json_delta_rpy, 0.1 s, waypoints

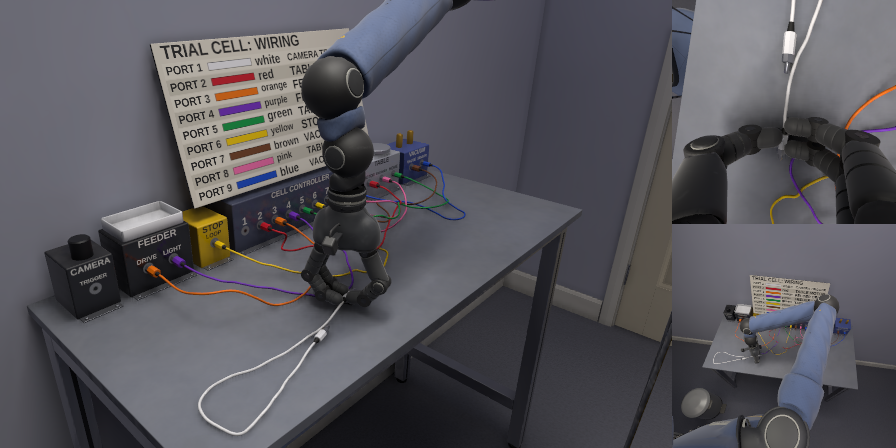R 590 -172 13, 1 -1 -100, 100 -5 1, 1, tips 0 -13 159, 15 10 159, -15 11 160. Camera 329 552 505, 33 -85 -41, -93 -36 0

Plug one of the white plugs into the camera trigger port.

{"arm": {"position": {"x": 6.7, "y": 3.4, "z": 20.7}, "rotation": {"roll": 0.4, "pitch": 0.2, "yaw": -0.5}, "grip": 0.00, "thumb": {"thumb_x": 0.0, "thumb_y": 15.9, "thumb_z": -10.4}, "index": {"index_x": 0.0, "index_y": -11.9, "index_z": -7.3}, "middle": {"middle_x": 0.0, "middle_y": -14.9, "middle_z": -8.2}}}
